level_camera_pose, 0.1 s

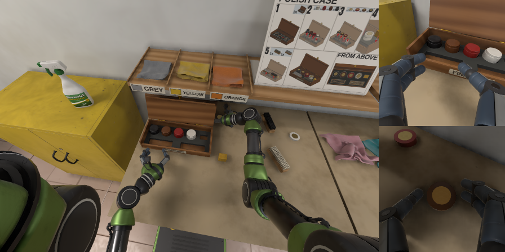R 190 710 602, -20 65 74, 91 -14 38, 65, tips 0 -42 145, 12 40 147, -12 41 147. L -158 641 324, -7 33 94, 100 -1 8, 56, tips 0 37 145, 12 -36 147, -12 -36 147. Base. Camera 1531, 0 80 60, 100 0 0
R548677401480565574591486538065t500500500i500500500m500500500 L461660331493533594600499508056t500500500i500500500m500500500 B500500500

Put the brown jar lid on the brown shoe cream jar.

R548677401480564574591485538057t500505500i500495500m500495500 Lt500499500
